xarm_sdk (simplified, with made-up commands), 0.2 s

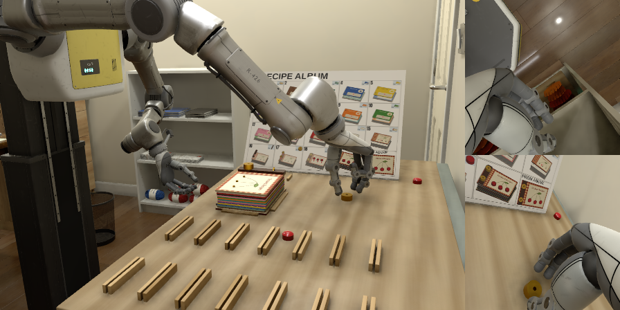R 814 -53 882, 0 0 -100, 70 71 0, 34, tips 15 26 134, 26 76 135, 7 76 135, -11 44 71. L 275 232 752, 94 0 -34, 34 1 94, 14, tips 16 -36 134, 25 -66 136, 6 -66 135, -11 -67 131. Base. Camera 915 -982 1198, -36 90 -25, 93 37 -4
right.set_servo_cartesian([813.7, -53.0, 881.6, -179.9, 0.0, 135.3])
right.set_gripper_position(279)
right.move_thumb(14.6, 26.3, 133.9)
right.move_index(25.8, 76.5, 135.2)
right.move_middle(6.6, 76.4, 135.2)
right.move_ring(-10.6, 43.8, 71.2)
left.set_servo_cartesian([275.0, 232.0, 751.9, 110.1, 0.3, 90.2])
left.set_gripper_position(116)
left.move_thumb(16.0, -35.5, 134.4)
left.move_index(25.3, -65.7, 135.7)
left.move_middle(6.0, -66.0, 135.4)
left.move_ring(-10.8, -66.6, 131.5)
base.move(0.0, 0.0, 0.0)

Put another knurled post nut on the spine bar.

right.set_servo_cartesian([813.6, -52.4, 871.8, -180.0, 0.0, 135.3])
right.set_gripper_position(257)
right.move_thumb(14.3, 29.5, 133.3)
right.move_index(25.4, 75.3, 135.3)
right.move_middle(6.6, 74.2, 135.1)
right.move_ring(-10.6, 43.7, 70.6)
left.set_servo_cartesian([275.1, 232.0, 752.0, 110.1, 0.3, 90.2])
left.move_thumb(15.9, -35.6, 134.4)
left.move_middle(6.0, -65.9, 135.3)
base.move(0.1, -0.1, 0.0)
